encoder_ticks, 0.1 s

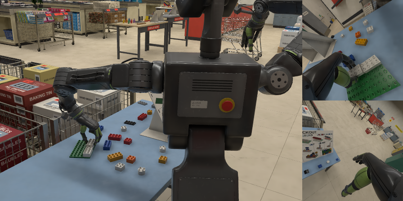R joints -18 137 37 105 110 -59 44, 481 -248 494, 0 0 -100, 100 0 0, 96, tips 15 -12 123, 21 106 124, 4 106 125, -13 107 122, -28 104 102. L joints 67 67 -107 57 144 -70 -125, 372 474 36, -1 -1 -100, 4 100 -1, 25, tips 14 -27 124, 23 -67 126, 5 -67 126, -10 -43 56, -22 -42 51. Torso joints 468. Base. Camera -939 169 748, 94 1 -35, 2 -100 2
1838,3602,2471,3238,3299,1374,2549,96,15,-12,123,21,106,124,4,106,125,-13,107,122,-28,104,102,2805,2814,828,2700,3682,1252,626,25,14,-27,124,23,-67,126,5,-67,126,-10,-43,56,-22,-42,51,468,0,0,2048

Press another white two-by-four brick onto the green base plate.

1838,3602,2471,3238,3299,1374,2550,96,15,-12,123,21,106,124,4,106,125,-13,107,122,-28,104,102,2793,2811,834,2689,3696,1252,619,11,17,-60,110,21,-48,120,5,-49,118,-11,-43,56,-21,-41,51,468,0,0,2048
